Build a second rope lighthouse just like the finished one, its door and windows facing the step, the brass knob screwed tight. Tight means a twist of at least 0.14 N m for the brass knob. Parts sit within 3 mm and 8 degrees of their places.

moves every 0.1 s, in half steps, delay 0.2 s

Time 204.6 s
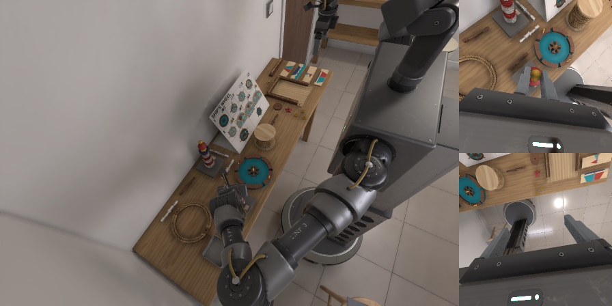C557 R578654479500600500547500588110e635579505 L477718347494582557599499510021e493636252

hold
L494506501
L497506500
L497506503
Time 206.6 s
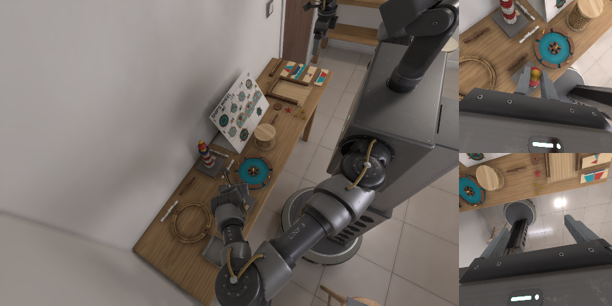C557 R578654479500600500547500588110e635579505 L477718348493582557599501511021e492637252

L511504493
L511506493
L508506496
L507506495
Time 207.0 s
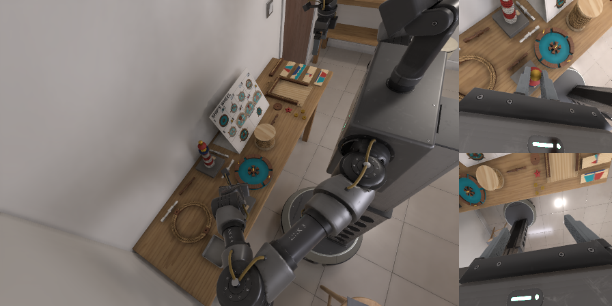C557 R578654479500600500547500588110e635579505 L478718347493582557599501511021e493637251

L505506497
hold
L504504495
L502506491
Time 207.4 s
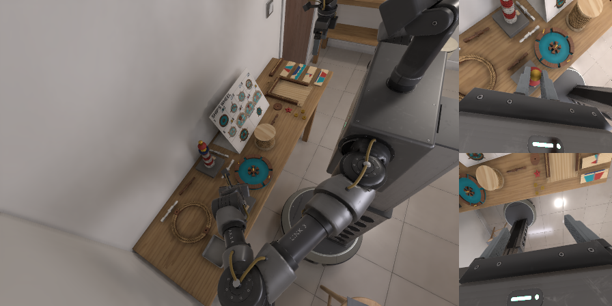C557 R578654479500600500547500588110e635579505 L478718347493582557599501511021e494637251

L499506492
hold
L499506492
L497506487
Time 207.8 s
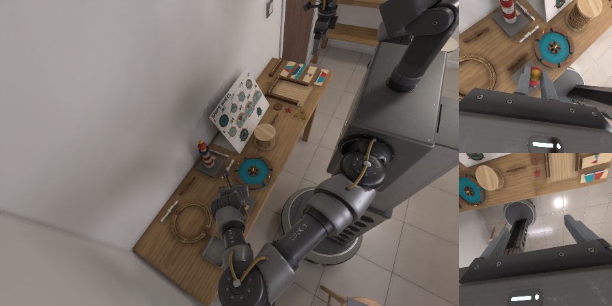C557 R578654479500600500547500588110e635579505 L478718347493582558599500511021e494637251

L496506489
L498506490
L496506492
L498506493
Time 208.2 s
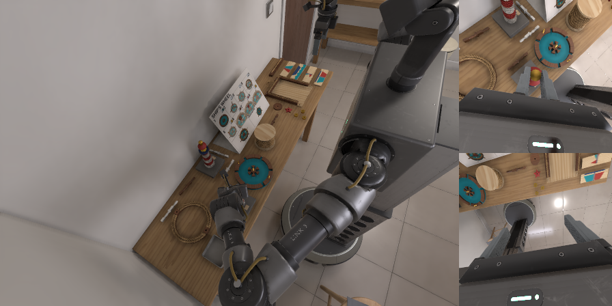C557 R578654479500600500547500588110e635579505 L477718347494581558599500511021e494637250

L497506495
L495506496
L495506496
L494506498
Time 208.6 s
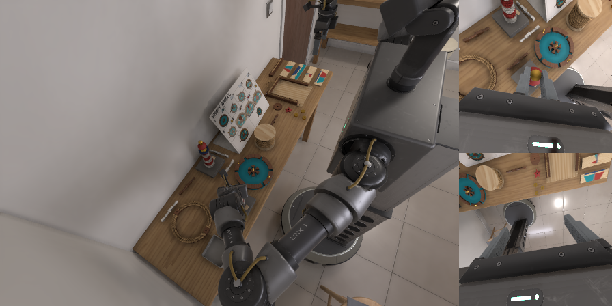C557 R578654479500600500547500588110e635579505 L477718347494582557599500511021e494637251

L492506501
L490506502
L489506501
L489506501
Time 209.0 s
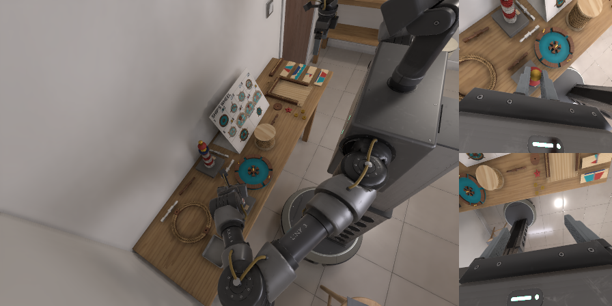C557 R578654479500600500547500588110e635579505 L477718347494582557599499510021e493637251

L489506501
L490504502
hold
L494506501
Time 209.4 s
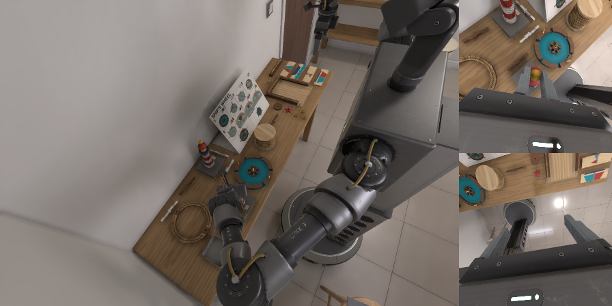C557 R578654479500600500547500588110e635579505 L476718348495582557599499510021e492637252

hold
L496504502
L499504502
L500504503
